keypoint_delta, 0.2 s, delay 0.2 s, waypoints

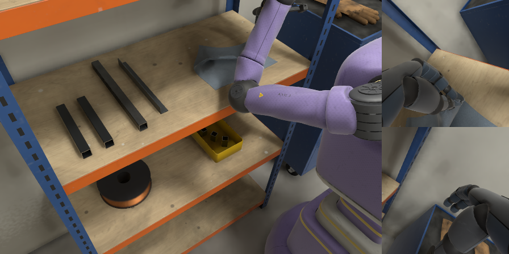R 442 355 1115, -1 100 0, -43 0 90, 83, tips 17 -11 104, 26 92 107, 7 92 107. L 239 572 947, 0 100 0, 24 1 -97, 0, tips 15 -35 106, 26 -43 107, 7 -43 107. Camera 1596, 0 74 68, 100 0 0

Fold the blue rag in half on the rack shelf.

R499500500502499499501500499 L494504483t505467483i500521486m500513493
